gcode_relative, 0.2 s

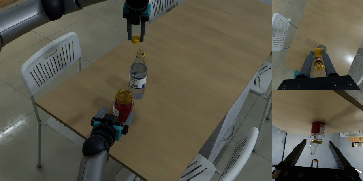R 399 219 102, 35 86 -37, -93 37 0, 80. L 477 416 264, 9 24 -97, 95 -32 1, 30. Camera 301 -448 837, 16 71 -68, 99 -15 8

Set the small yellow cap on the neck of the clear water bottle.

T2 G91 G1 X2.0 Y-25.8 Z-9.5 A0.0 B0.0 C0.0 S0.0
